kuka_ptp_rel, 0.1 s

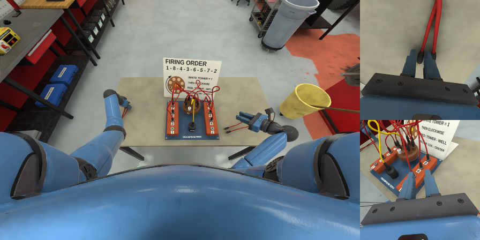R joints 53 -1 114 67 -105 109, 432 -349 221, 66 61 -45, 68 -73 0, 23. L joints 24 32 53 10 -74 -44, 623 416 20, 24 -8 -97, 30 95 0, 21. Torso joints 806. Base. Head 0 63. Camera 94 0 832, 45 0 -89, 0 -100 0

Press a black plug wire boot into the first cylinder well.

L: PTP_REL {A1 -0.04, A2 0.06, A3 -0.31, A4 0.00, A5 0.25, A6 0.00}
